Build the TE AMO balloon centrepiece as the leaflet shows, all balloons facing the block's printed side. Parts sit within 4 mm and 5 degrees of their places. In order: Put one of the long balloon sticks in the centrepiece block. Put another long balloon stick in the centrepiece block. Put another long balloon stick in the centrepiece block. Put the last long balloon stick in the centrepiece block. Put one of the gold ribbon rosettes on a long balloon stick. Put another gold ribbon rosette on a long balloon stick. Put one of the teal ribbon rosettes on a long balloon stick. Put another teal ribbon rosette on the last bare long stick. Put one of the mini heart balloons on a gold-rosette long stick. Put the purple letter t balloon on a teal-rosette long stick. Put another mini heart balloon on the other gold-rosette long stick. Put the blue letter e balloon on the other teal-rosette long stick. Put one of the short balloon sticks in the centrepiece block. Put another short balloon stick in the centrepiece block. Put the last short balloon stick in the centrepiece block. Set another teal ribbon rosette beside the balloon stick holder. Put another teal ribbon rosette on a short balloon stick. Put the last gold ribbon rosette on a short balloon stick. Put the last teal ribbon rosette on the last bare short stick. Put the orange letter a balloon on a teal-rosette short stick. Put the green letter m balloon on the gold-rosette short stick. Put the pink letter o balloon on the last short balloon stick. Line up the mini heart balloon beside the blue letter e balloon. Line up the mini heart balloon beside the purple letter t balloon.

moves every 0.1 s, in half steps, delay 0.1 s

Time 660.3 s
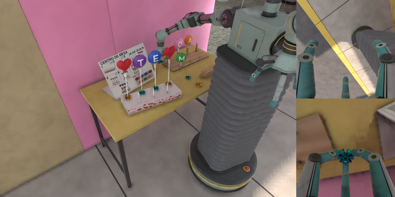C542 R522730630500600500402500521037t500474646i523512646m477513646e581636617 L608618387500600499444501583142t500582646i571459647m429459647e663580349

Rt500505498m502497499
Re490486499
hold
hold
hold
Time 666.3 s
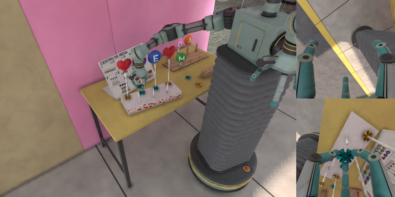C542 R481702508499600500458500591036t500474646i523512646m477512646e533636557 L608618387500600499444501583142t500582646i571459647m429459647e664580349

hold
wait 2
R493504492
R483512485500500498500
R477520479
R477524479
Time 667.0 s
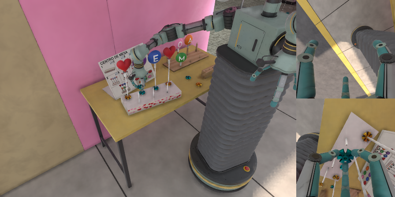C542 R480703507499600500458500591036t500474646i523512646m477512646e533636555 L608618387500600499444501583142t500582646i571459647m429459647e664580349

R483522485
R491522493
R498520498
R502518500
hold
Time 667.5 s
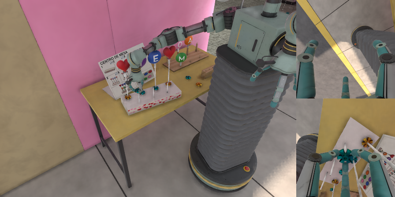C542 R477708504500600500458500591036t500474646i523512646m477512646e532638547 L608618387500600499444501583142t500582646i571459647m429459647e664580349

hold
hold
hold
hold
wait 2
R502514502
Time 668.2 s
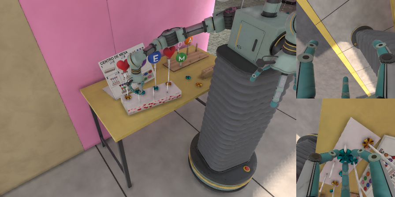C542 R477710504500600500458500591036t500474646i523512646m477512646e532639546 L608618387500600499444501583142t500582646i571459647m429459647e664580349

R502530502
R502544502
R504546502502500502500
R506542500508500505500
R508540499514500507500
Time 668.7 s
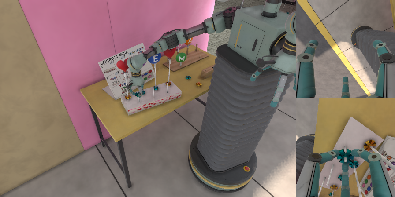C542 R476715504499600501459499591036t500474646i522512646m477512646e533641544 L608618386500600499444501583142t500582646i571459647m429459647e664580349

R510546499518500507500
R508552501520500507500
R494502506498500498500
Ri496498499m505499499
R498498504496500496500 L494498506
